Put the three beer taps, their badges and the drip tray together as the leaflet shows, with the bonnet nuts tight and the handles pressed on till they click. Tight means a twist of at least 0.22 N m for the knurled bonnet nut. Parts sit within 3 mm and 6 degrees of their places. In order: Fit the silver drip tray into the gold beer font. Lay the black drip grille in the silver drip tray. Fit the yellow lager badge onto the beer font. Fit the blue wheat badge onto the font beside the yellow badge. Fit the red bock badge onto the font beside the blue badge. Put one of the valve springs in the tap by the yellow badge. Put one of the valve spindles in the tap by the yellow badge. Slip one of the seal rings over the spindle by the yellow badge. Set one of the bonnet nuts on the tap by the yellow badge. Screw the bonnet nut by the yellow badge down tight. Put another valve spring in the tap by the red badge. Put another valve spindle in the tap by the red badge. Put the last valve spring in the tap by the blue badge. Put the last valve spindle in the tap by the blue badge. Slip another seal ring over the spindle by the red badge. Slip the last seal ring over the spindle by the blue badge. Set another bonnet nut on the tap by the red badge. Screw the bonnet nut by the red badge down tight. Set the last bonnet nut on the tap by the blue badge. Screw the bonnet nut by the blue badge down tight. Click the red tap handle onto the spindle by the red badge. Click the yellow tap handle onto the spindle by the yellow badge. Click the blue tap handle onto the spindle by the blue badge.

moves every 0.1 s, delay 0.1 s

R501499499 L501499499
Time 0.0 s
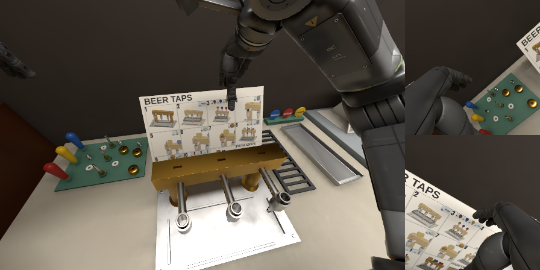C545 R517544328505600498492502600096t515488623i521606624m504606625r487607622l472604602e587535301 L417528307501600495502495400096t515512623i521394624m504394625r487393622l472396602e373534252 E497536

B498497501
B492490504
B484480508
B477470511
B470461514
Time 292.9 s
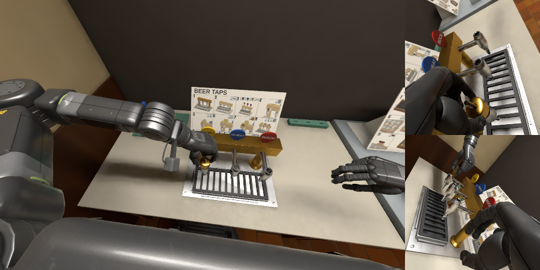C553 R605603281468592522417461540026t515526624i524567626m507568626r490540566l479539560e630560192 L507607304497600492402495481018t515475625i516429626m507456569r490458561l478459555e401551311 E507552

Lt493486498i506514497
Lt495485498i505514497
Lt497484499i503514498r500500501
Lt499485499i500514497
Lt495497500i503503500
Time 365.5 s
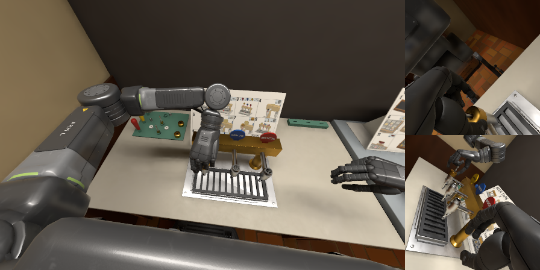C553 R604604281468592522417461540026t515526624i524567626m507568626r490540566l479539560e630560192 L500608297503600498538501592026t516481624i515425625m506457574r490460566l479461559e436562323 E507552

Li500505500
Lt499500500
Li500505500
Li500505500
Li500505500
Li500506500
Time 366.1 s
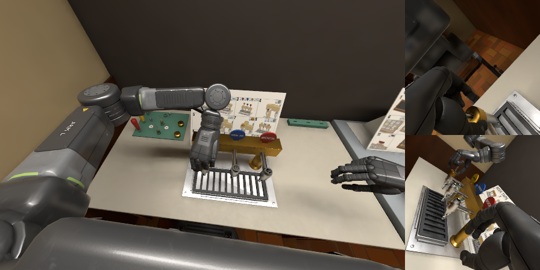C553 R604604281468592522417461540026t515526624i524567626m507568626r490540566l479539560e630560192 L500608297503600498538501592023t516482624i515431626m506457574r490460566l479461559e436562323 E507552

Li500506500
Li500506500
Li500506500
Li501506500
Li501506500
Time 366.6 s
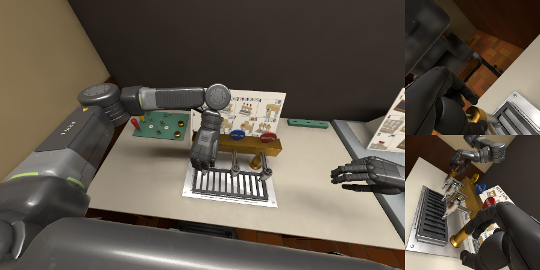C553 R604604281468592522417461540026t515526624i524567626m507568626r490540566l479539560e630560192 L500608297503600498538501592019t516482624i515440626m506456575r490460566l479461559e436562323 E507552

Li501507500
Lt499494499i500505498m500500499
Lt500492499i501506497m500500497r500500497l500500498
Lt499491499i501507497
Lt499491499m500500497r500500497l501500497
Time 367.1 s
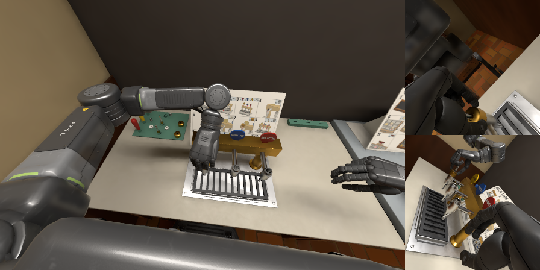C553 R604604281468592522417461540026t515526624i524567626m507568626r490540566l479539560e630560192 L500608297503600498538501592016t516481624i516444626m506456573r490460565l479461559e436562323 E507552

Lt499491499i501508497m500500497r500500497
Lt500490498i502509496m500500497l501499498
L499499500t500489498i502510496m500500497r500500497l500500498
Lt500487498i502511496m500500497l500500498
Lm500500497r500499497l500500498
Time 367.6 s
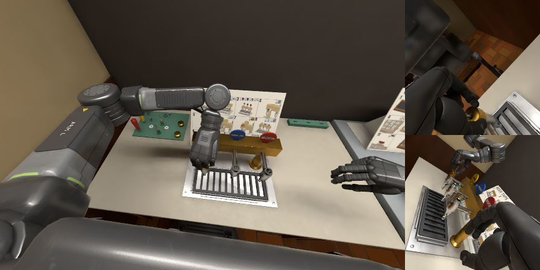C553 R604604281468592522417461540026t515526624i524567626m507568626r490540566l479539560e630560192 L500608297503600498538501592013t516479624i517446625m506456569r490460561l479460555e436562323 E507552

Lt500486497i502512496m500500497l500499498
Lm500500497r500499498l500499498
Lr500499498
L499499500
Lm500499499r500499499l500499499
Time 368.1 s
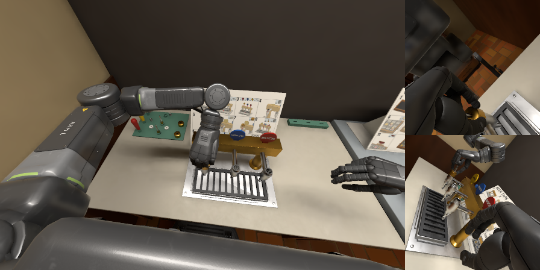C553 R604604281468592522417461540026t515526624i524567626m507568626r490540566l479539560e630560191 L500608297503600498538501593010t517477624i518448625m506456564r490459557l479459552e436562323 E507552

hold
Lt499487498i500511496m500499499r499499499
hold
hold
Lt498491498i502508497
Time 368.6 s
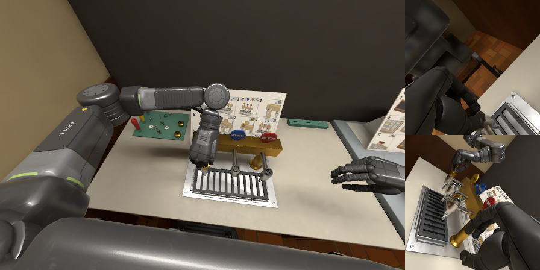C553 R605604281468592522417461540026t515526624i524567626m507568626r490540566l479539560e630560191 L499608297502600498538501593000t518470623i518454623m506455563r490457556l478458551e436562323 E507552

hold
L501499499
L498498499t497492498i499504498
L496496499t497493498e496491501
L496494499i499503499
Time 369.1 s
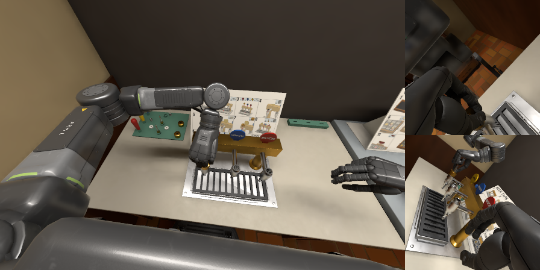C553 R605604281468592522417461540026t515526624i524567626m507568626r490540566l479539560e630560191 L499608297502600498538501593000t519469624i519457623m506455563r489457556l478458551e435561323 E507552

L497492499t497494498e499486501
L498491500t498495499i500503499
L499500500t498493499
hold
hold
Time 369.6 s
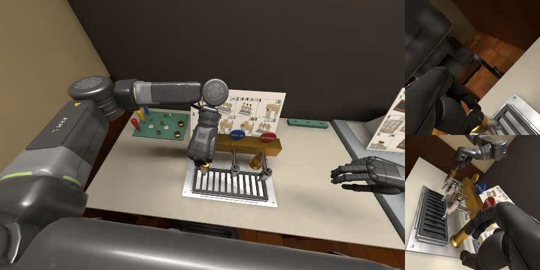C553 R604604281468592522417461540026t515526624i524567626m507568626r490540566l479539560e630560192 L498605297503600498538501592000t516467623i518456623m506455563r489457556l478458551e434557324 E507552

Lt499493498
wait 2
Lt499496499i500498500m500501501
Lt498508502i498480504m500505513r500500501
Lt498527503i500459505m498489546r500501503l500501501
Lt499537501i502448501m499458558l501503503
Lt499537498i506462498m500441543r500501505l501503505
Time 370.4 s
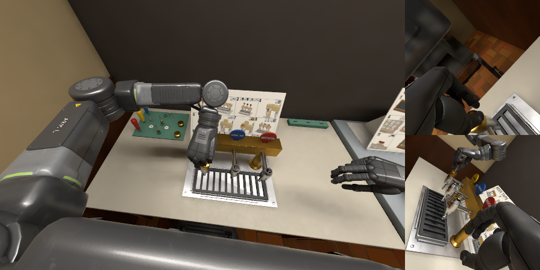C553 R604604281468592522417461540026t515526624i524567626m507568626r490540566l479539560e630560192 L498606297503600498538501592000t516467624i517447626m506459572r490458557l478458551e434557324 E507552

Lt500522497m502454517l501501504
Lt500512497i504488497m501478502l500500503
Li502488497m500488500r500500502l500500502
Lr500500502l500500502
Lt500501500r500500502
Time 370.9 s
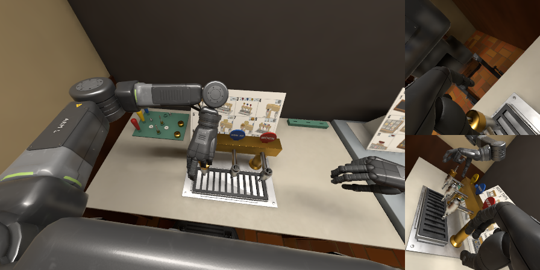C553 R604604281468592522417461540026t515526624i524567626m507568626r490540566l479539560e630560192 L498606297503600498538501592096t515511623i523400626m506398626r490459562l479461557e434557324 E507552

Lr500500502l500500502
hold
L499499501500499500500t500490502i500508502m500504500r500501502
L501498500501496500500t500488502i500513502m500510500
L504498500501492500500t500489501i500514501m500512500
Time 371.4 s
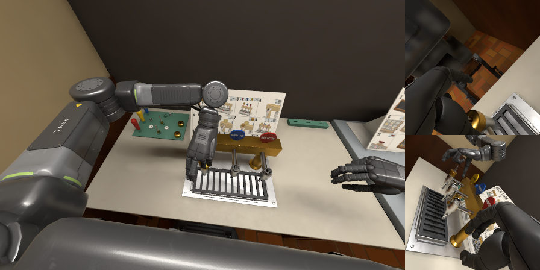C553 R604604281468592522417461540026t515526624i524567626m507568626r490540566l479539560e630560192 L498606297503600498538501593096t515510624i523396625m506395625r490459565l478461559e434557324 E507552

L506498500502489501500t500489500i501510500m500512500
L508498500502486501500t500491499i501508499m500512500
L509497501503484501500t500490500i500509500m500512500
L508497501503483501500t500497500i500501500m500502500r500500499
L506497500503482501500i500501500m500501500r501500500
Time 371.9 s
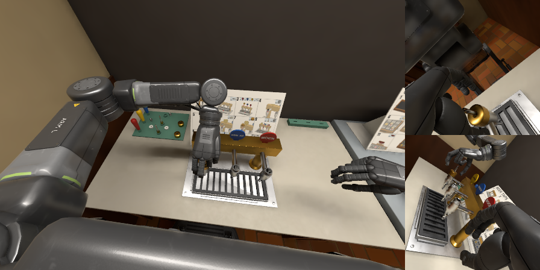C553 R604604281468592522417461540026t515526624i524567626m507568626r490540566l479539560e630560192 L502605297501600502519498598062t515492624i524415626m506414625r490460566l478461559e433557323 E507552

L503498500502482501500t500501500m500501500
L501498500501482500500t500493499i500504499m500506499r500500499l501500499
L500499501501482500500t500500499i500501500m500501500r499500500l501500500
L499500501500482499500t500499500i500501500m500501500
L498501501500482500500t500500501i500501500l500500501
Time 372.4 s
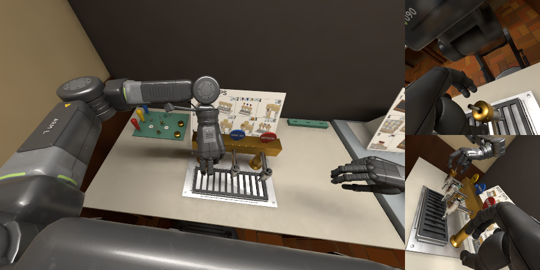C553 R604604281468592522417461540026t515526624i524567626m507568626r490540566l479539560e630560192 L506605298498600505488495599055t515487624i524418625m506419625r490460566l479461559e428556322 E507552

L498501500500482500500t500499500e484497496
L499501500500482500500t500499500
L499500500500482499500
L499500501500482499500
L499501501500482500500
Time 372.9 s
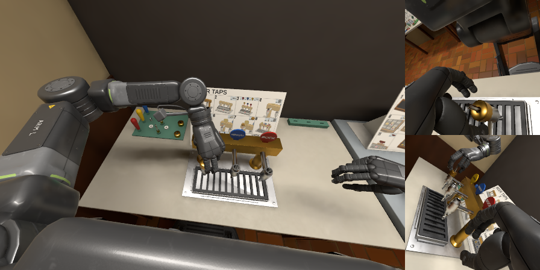C553 R604603281468592522417461540026t515526624i524567626m507568626r490540566l479539560e630560191 L507605299497600505459495591055t515488624i524419625m506418625r490460566l479461560e420555320 E507552

L499502500500482500500
L499501500500482500500
L499501500500482499500e486495494
L499501500500482499500
L499501500500482500500
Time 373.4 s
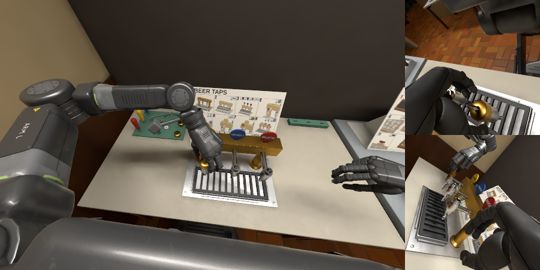C553 R604603281468592522417461540026t515526624i524567626m507568626r490540566l479539560e630560191 L507605300496600504435494576055t515488624i524419625m506418625r490460566l479461560e412555317 E507552

L499501500500482500500
L498502501500482500500
L498502501500482499500
L499501501500482499500
L499501500500482500500
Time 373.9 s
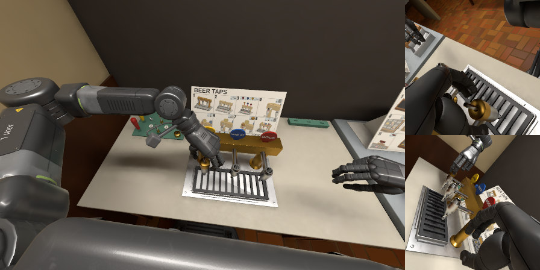C553 R604603281468592522417461540026t515526624i524567626m507568626r490540566l479539560e630560191 L507606301495600502413495549055t515488624i524419625m506418625r490460566l479461560e406553314 E507552

L499502500500482500500e493492496
L499502500500482500500
L499502501500482500500
L499502501500482500500
L499503501500482499500
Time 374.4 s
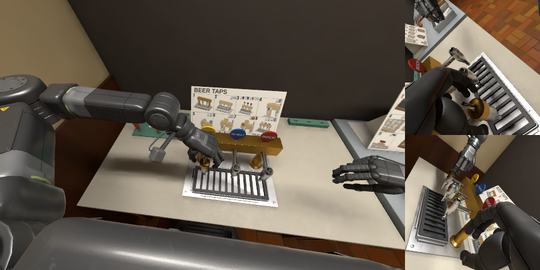C553 R605603281468592522417461540026t515526624i524567626m507568626r490540566l479539560e630560191 L507607302495600501402495521055t515488624i524419625m506418625r490460566l479461560e403550312 E507552

L499502500500482500500
L499503500500482500500
L500502501500484500500
L500502501500487500500
L499501501500490500500
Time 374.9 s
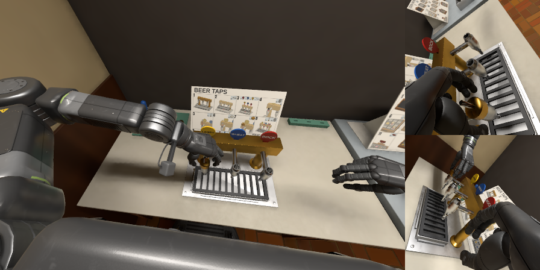C553 R605603281468592522417461540026t515526624i524567626m507568626r490540566l479539560e630560191 L507608303495600499401495491055t515488624i524419625m506418625r490460566l479461560e402551312 E507552

L499501500500493500500
hold
hold
hold
Lt500496500i500505500m501504500
Lt500495500m501505500
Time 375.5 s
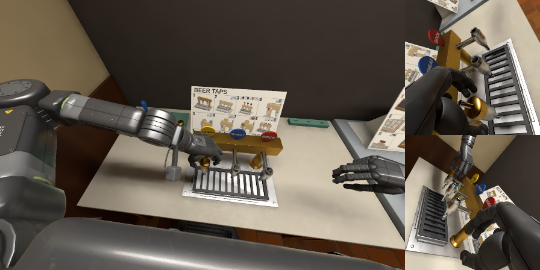C553 R605603281468592522417461540026t515526624i524567626m507568626r490540566l479539560e630560191 L507609303495600499402495480055t515488624i524419625m506418625r490460566l479461560e403552312 E507552

Li500505500m500505500
Lt500496500i500505500m500505500
Lt500496500i500505500m500505500
Lt500496500i500504500m500505500
Lt500496500i500504500m500505500
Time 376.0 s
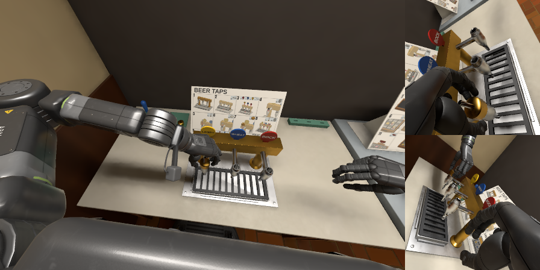C553 R605603281468592522417461540026t515526624i524567626m507568626r490540566l479539560e630560191 L507609303495600499402495480040t515482624i524427625m506426625r490460566l479461560e403552312 E507552

Lt500496500i500504500m500505500
Lt500496500i500504500m500501500
Lt500496500i500499500m500499500
Lt500499500i500501500m500502499
Lt500493498i499504499m500506498r500500499l500500499
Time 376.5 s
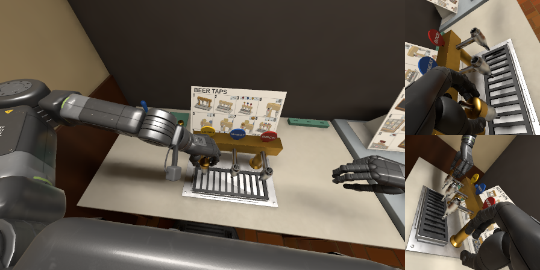C553 R604603281468592522417461540026t515526624i524567626m507568626r490540566l479539560e630560191 L507609303495600499402495480033t515477625i524430625m507428626r490460566l479461560e403552312 E507552

Lt500489497i499508498m500509497r501500497l501500497
hold
Lt500489498r500500497l501499497
L498499501t500490498i499506499m499507498r500500497l501500497
Lr500500497l500500498
Lt500489498r500500497l500500498
Lt501487497i499508498m500509498r500500497l500500498
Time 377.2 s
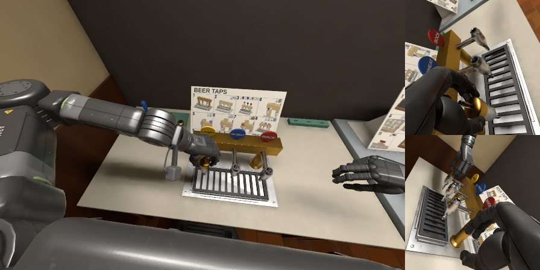C553 R604603281468592522417461540026t515526624i524567626m507568626r490540566l479539560e630560191 L507609303495600498402495481030t515475624i524431625m506430625r490460561l479461555e402552312 E507552

Lt501485496i499509498m500510497l500499498
Lr500499498l500499498
hold
Lr499499499l500499499
hold
Lr500499499l500499499
L499500501500502500500
L498500501500506500500
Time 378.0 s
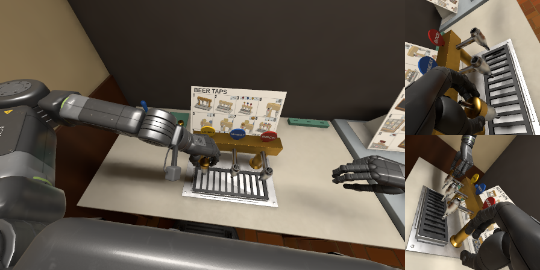C553 R604603281468592522417461540026t515526624i524567626m507568626r490540566l479539560e630560191 L507609303495600499402495481029t516475624i524431625m506430625r490459557l478459551e402552312 E507552

L498499501500512500500m500509497r499499499
L498499501500517500500t499486497i499508498e500491499
L499500501500520500500i499509498r499499499
L499500500500521500500t497486496m500509497
L499499500499521500500
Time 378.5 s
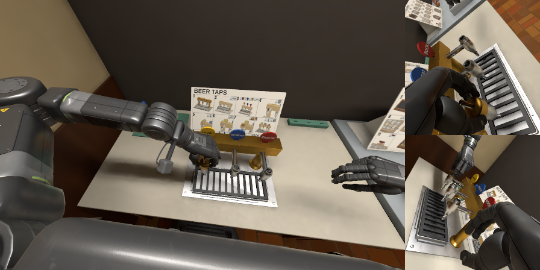C553 R604603281468592522417461540026t515526624i524567626m507568626r490540566l479539560e630560192 L507610303495600500400495504029t519474624i524431625m506431625r489458556l478458551e402550312 E507552

L499499500499521500500t494486496r500499500
L499499500500517500500
L499499501500512500500
L499499502500509500500t492486496
L499499502500508500500
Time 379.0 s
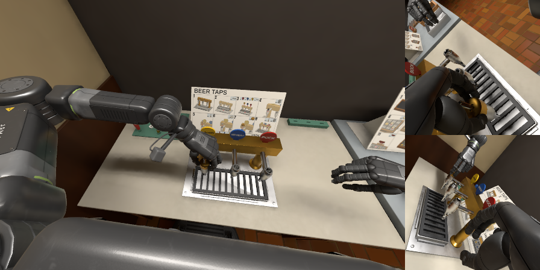C553 R604603281468592522417461540026t515526624i524567626m507568626r490540566l479539560e630560192 L508610302495600501405495531027t520474624i524433625m506431625r490457556l478458551e404551313 E507552

L499499502500508500500t490486496
L499499502500507499500
L499499503500507499500
L499499503500507500500t489486496i499505499
L500499503500507500500e506498503
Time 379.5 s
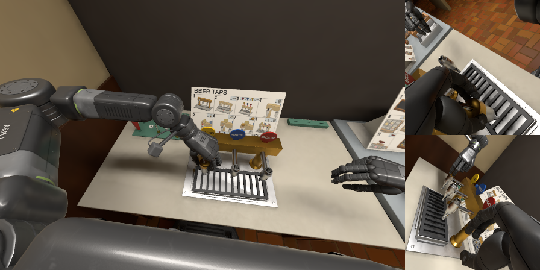C553 R604603281468592522417461540026t515526624i524567626m507568626r490540566l479539560e630560192 L508610301495600501410495542026t520474624i524434625m506431625r490457556l478458551e405552314 E507552

L500499504500507500500
L500499504501507500500
L500499504501508500500
L500499505501511500500
L501499505500516500500
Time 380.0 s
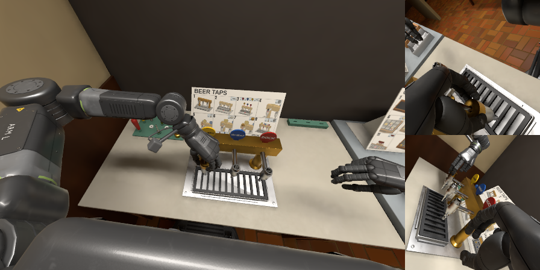C553 R605604281468592522417461540026t515526624i524567626m507568626r490540566l479539560e630560192 L507610300495600502415495553025t520473624i523435625m506431625r490457556l478458551e407553315 E507552

L501499505500519500500
L501498506501521499500
L501498505501517499500
L502498505501512499500
L502499505500509500500
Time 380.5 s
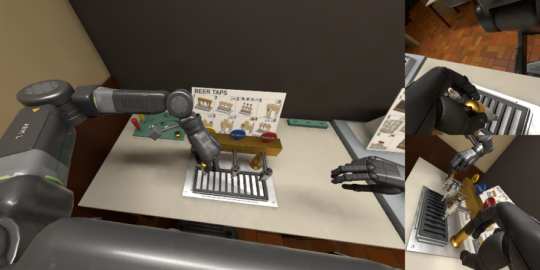C553 R605604281468592522417461540026t515526624i524567626m507568626r490540566l479539560e630560192 L507610299496600503434495575024t521472624i523436625m506431625r490457556l478458551e412555317 E507552

L503499505500508500500
L503499505501507500500e508497504
L503498505501507499500
L503499505501510499500
L504499505501515500500t487490496i501501499m501510497
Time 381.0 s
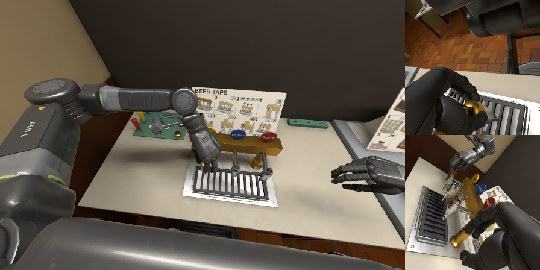C553 R605603281468592522417461540026t515526624i524567626m507568626r490540566l479539560e630560192 L506610299496600503445496583022t522471624i523437625m506431625r490457556l478458551e416555319 E507552

L504499505501519500500
L504498505501521500500
L504498505501517499500t486492497i499502500m500508498
L505498504501512499500
L505498504501508499500e511496504
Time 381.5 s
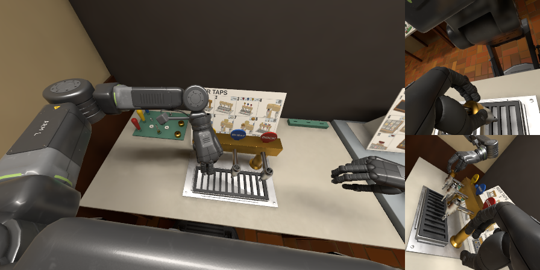C553 R605603281468592522417461540026t515526624i524567626m507568626r490540566l479539560e631560192 L505610298497600504471495595018t524468623i524438624m508432625r490457556l478458551e422557321 E507552

L505498504501507500500m499509497
L506499504501507500500
L506498504501508499500
L506499504500511499500
L506499504500515499500
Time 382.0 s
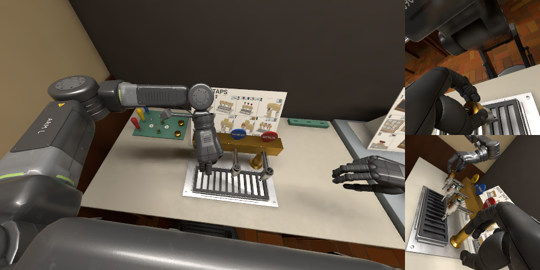C553 R605602281468592522417461540026t515526624i524567626m507568626r490540566l479539560e631560192 L505609297498600505483495598017t524468623i523438624m507433625r490457556l478458551e426555322 E507552

L507499504501515500500
L507498503501512499500t492493498m499506498
L507498503501509499500t492490497i500504499m499510497
L506498503501507499500
L505498503501507500500
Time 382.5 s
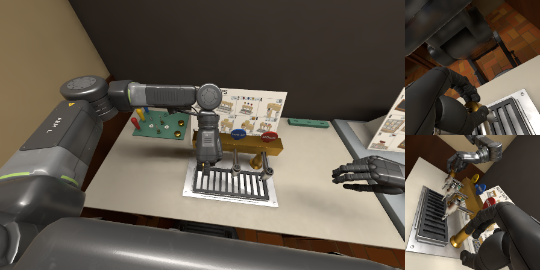C553 R605603281468592522417461540026t515526624i524567626m507568626r490540566l479539560e630560192 L504609297499600504504496600013t528464622i523439624m506433625r490457556l478458551e431556323 E507552

L505498503501507500500i499505499m500510497
L505499503501510500500e513495502
L505499503501515499500
L505499503501516499500
L505499502501512499500
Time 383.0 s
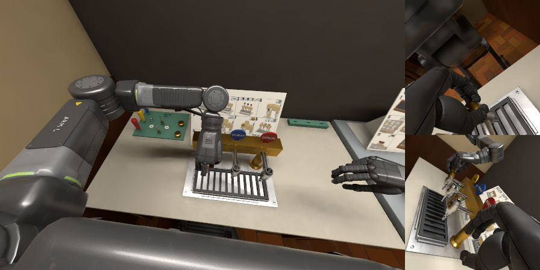C553 R605603281468592522417461540026t515526624i524567626m507568626r490540566l479539560e631560192 L503610297500600504522496598010t530462621i523440624m506434625r490457556l478458551e435556324 E507552

L505498502501508500500
L505498502501507500500t487494499i499505499m499510497
L505499503501507500500
L505499503501507499500
L505499502501507499500
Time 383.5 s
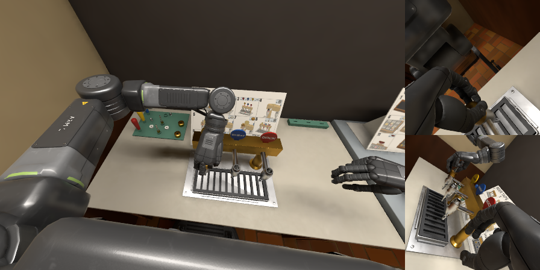C553 R605603281468592522417461540026t515526624i524567626m507568626r490540566l479539560e630560192 L503610297500600505535496593004t530457620i523440625m505436625r490457556l478458551e439556324 E507552

L505499502501507499500
L505499502500507500500
L505499503500507500500
L505499502501507499500
L505499502501507499500
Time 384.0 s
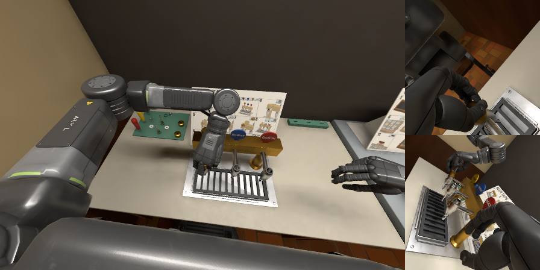C553 R605603281468592522417461540026t515526624i524567626m507568626r490540566l479539560e630560192 L502610297501600504546496589003t531456619i523440625m505436625r490457556l478458551e442556324 E507552

L505499502501507499500
L505499502501506499500e508495501
L505499502501506499500
L505498502501507499500
L506498502501507499500e509494500
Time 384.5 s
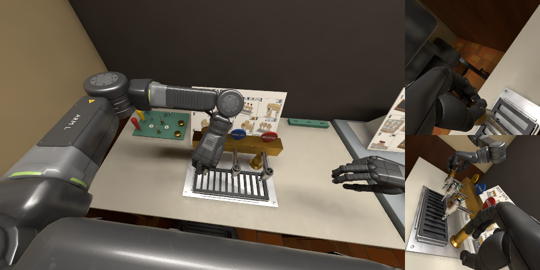C553 R605603281468592522417461540026t515526624i524567626m507568626r490540566l479539560e630560192 L502609297502600504556496583001t531454619i523441625m505437625r490457556l478458551e444555325 E507552

L506498502501507499500
L506498501501511499500e512486500
L506498501501516499500e517481500
L506498501501516500500t486500501i499507498m501510497e516480500
L506498501501512500500
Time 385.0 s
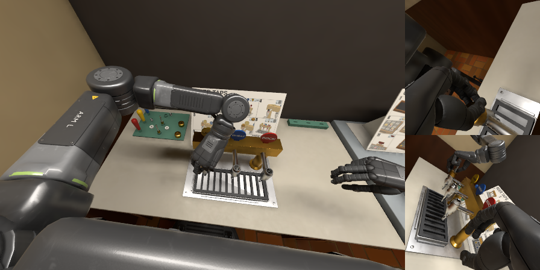C553 R605604281468592522417461540026t515526624i524567626m507568626r490540566l479539560e631560192 L501611298503600504570496571000t531452618i523441625m505437625r490457556l478458551e448551325 E507552

L507497500501508499500e510491500
L507497501501507499500e510489499
L507497501501507499500
L507497501501507499500e509490499
L507498500501508499500e509489499
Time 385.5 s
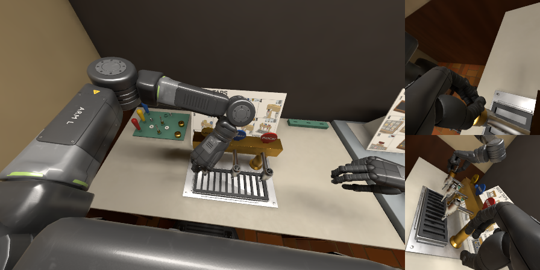C553 R605604281468592522417461540026t515526624i524567626m507568626r490540566l479539560e631560192 L501611298502600503579496561000t531450618i523442625m506438626r490457556l478458551e452547324 E507552

L507498500501509499500e511487498
L507497500501507499500
hold
hold
L507497500
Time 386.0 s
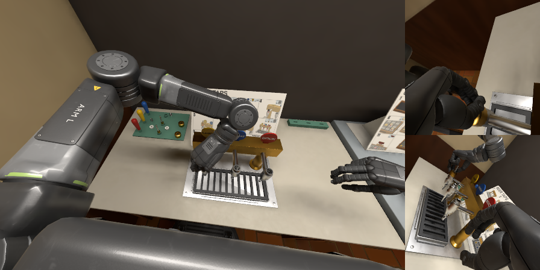C553 R605604281468592522417461540026t515526624i524567626m507568626r490540566l479539560e631560192 L500611298503600503585496553000t531449617i523442625m506439625r490457556l478458551e454543324 E507552

hold
L501499500500500500500
hold
Lt487502502i500507498m499510496
hold
hold
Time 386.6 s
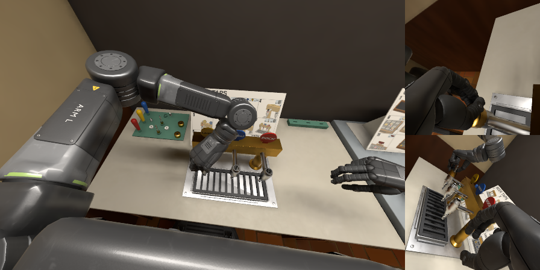C553 R605604281468592522417461540026t515526624i524567626m507568626r490540566l479539560e630560192 L499611298502600502585497553000t530450618i523444624m506440625r490457556l478458551e453543324 E507552

L500499500500500500500t488500501i499506498m500510496
hold
hold
L501500500i499506498
L499499500500500500500
Lt488498500m499509496
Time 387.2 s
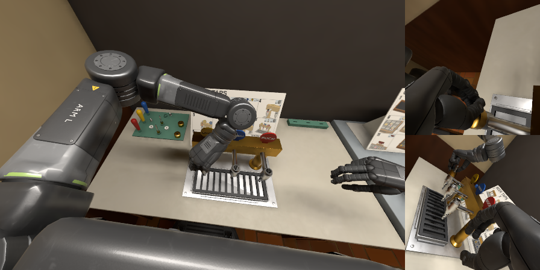C553 R605604281468592522417461540026t515526624i524567626m507568626r490540566l479539560e630560192 L498610298501600502585498552000t529452619i523445624m507441625r490457556l478458551e452543324 E507552

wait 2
Li499506498m500509497
Lt492500500i499504498m500506497l500500501
Lt491513504i501493501m500495500r500502503l500500503
Lt489529505i502481501m500481500r500503508l501502507
Lt488536505i502477501m500476501r500502505l501502505
L502500500t486540504i500481500m500481500r500500503
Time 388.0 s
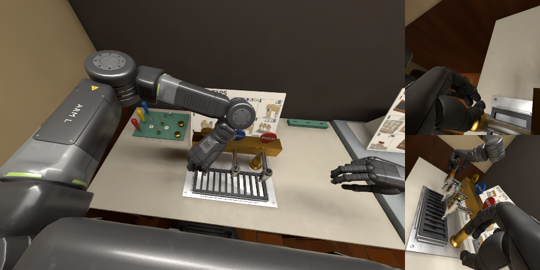C553 R605604281468592522417461540026t515526624i524567626m507568626r490540566l479539560e630560192 L497610298501600502585499552011t527457620i524433626m506431625r490460561l479460556e452543324 E507552

Lt485540502r500500502l500500502
Lt484529498
Lt494507499r500500502l500500502
Lt501493501i500499500r500500502
Lt504488501
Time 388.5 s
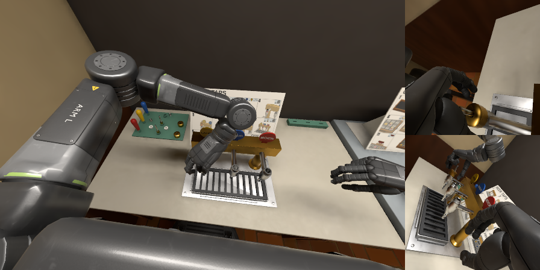C553 R604604281467592522417461540026t515526624i524567626m507568626r490540566l479539560e629560192 L498610298501600502585498552068t511500623i524418625m506417625r490460565l478460559e451543324 E507552

Lt504491501
hold
hold
hold
hold
